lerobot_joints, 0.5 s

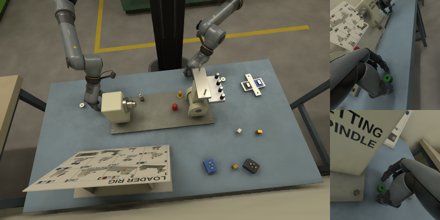R joints -5 60 -13 99 -154 51 -125, 495 -407 19, 4 -1 -100, 89 -46 4, 21, tips 17 21 124, 26 71 125, 6 44 75, -13 40 66. L joints -11 40 -43 126 23 -49 -3, 365 79 19, 2 -4 -100, -61 79 -5, 20, tips 17 -21 123, 26 -71 125, 6 -44 75, -13 -40 66. Torso joints 683. Base. Camera 881 -76 752, -40 -1 -92, 10 99 -5
{"right_j1.pos": -5.3, "right_j2.pos": 60.1, "right_j3.pos": -13.1, "right_j4.pos": 98.9, "right_j5.pos": -154.5, "right_j6.pos": 50.6, "right_j7.pos": -125.3, "right_grip.pos": 21, "right_thumb_x.pos": 17.3, "right_thumb_y.pos": 20.7, "right_thumb_z.pos": 123.8, "right_index_x.pos": 25.7, "right_index_y.pos": 71.3, "right_index_z.pos": 125.0, "right_middle_x.pos": 5.6, "right_middle_y.pos": 44.1, "right_middle_z.pos": 74.8, "right_ring_x.pos": -13.1, "right_ring_y.pos": 40.2, "right_ring_z.pos": 66.5, "left_j1.pos": -10.6, "left_j2.pos": 40.5, "left_j3.pos": -42.8, "left_j4.pos": 126.1, "left_j5.pos": 23.4, "left_j6.pos": -49.4, "left_j7.pos": -3.4, "left_grip.pos": 21, "left_thumb_x.pos": 17.0, "left_thumb_y.pos": -21.2, "left_thumb_z.pos": 123.2, "left_index_x.pos": 25.7, "left_index_y.pos": -71.2, "left_index_z.pos": 124.8, "left_middle_x.pos": 5.6, "left_middle_y.pos": -43.8, "left_middle_z.pos": 74.9, "left_ring_x.pos": -13.1, "left_ring_y.pos": -39.9, "left_ring_z.pos": 66.3, "t1.pos": 683.5, "forward.pos": 0.0, "left.pos": 0.0, "turn_left.pos": 0.0}

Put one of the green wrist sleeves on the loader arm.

{"right_j1.pos": -5.2, "right_j2.pos": 59.9, "right_j3.pos": -13.5, "right_j4.pos": 98.4, "right_j5.pos": -154.8, "right_j6.pos": 50.2, "right_j7.pos": -125.2, "right_grip.pos": 20, "right_thumb_x.pos": 17.2, "right_thumb_y.pos": 20.9, "right_thumb_z.pos": 123.7, "right_index_x.pos": 25.7, "right_index_y.pos": 71.1, "right_index_z.pos": 124.2, "right_middle_x.pos": 5.6, "right_middle_y.pos": 43.4, "right_middle_z.pos": 74.9, "right_ring_x.pos": -13.3, "right_ring_y.pos": 40.6, "right_ring_z.pos": 66.2, "left_j1.pos": -10.2, "left_j2.pos": 40.3, "left_j3.pos": -43.1, "left_j4.pos": 125.6, "left_j5.pos": 23.5, "left_j6.pos": -49.4, "left_j7.pos": -3.6, "left_grip.pos": 21, "left_thumb_x.pos": 17.0, "left_thumb_y.pos": -21.3, "left_thumb_z.pos": 124.1, "left_index_x.pos": 25.5, "left_index_y.pos": -70.8, "left_index_z.pos": 124.8, "left_middle_x.pos": 5.6, "left_middle_y.pos": -44.1, "left_middle_z.pos": 74.7, "left_ring_x.pos": -13.1, "left_ring_y.pos": -39.8, "left_ring_z.pos": 66.4, "t1.pos": 683.2, "forward.pos": 0.0, "left.pos": 0.0, "turn_left.pos": 0.0}
